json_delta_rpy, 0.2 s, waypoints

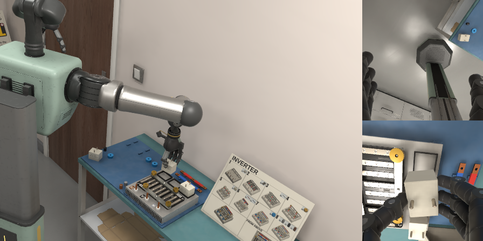R 397 -463 147, -1 0 -100, 96 -26 -1, 37, tips 0 -28 145, 23 27 147, 0 27 147, -23 27 147. L 438 209 547, 0 0 -100, 0 -100 0, 126, tips 0 76 145, 23 -74 147, 0 -74 147, -23 -74 147. Base. Camera -1084 -878 1239, 84 22 -49, 33 -93 14

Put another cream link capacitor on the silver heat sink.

{"right": {"position": {"x": -14.6, "y": -35.1, "z": -1.3}, "rotation": {"roll": -0.1, "pitch": -0.1, "yaw": -7.3}, "grip": 0.17, "thumb": {"thumb_x": 0.0, "thumb_y": 16.1, "thumb_z": -5.0}, "index": {"index_x": 0.0, "index_y": -10.1, "index_z": -2.2}, "middle": {"middle_x": 0.0, "middle_y": -9.0, "middle_z": -2.0}, "ring": {"ring_x": 0.0, "ring_y": -10.0, "ring_z": -2.2}}, "left": {"position": {"x": -0.2, "y": -0.1, "z": 0.1}}, "base": {"forward": -0.1, "left": -0.1, "turn_left": 0.0}}
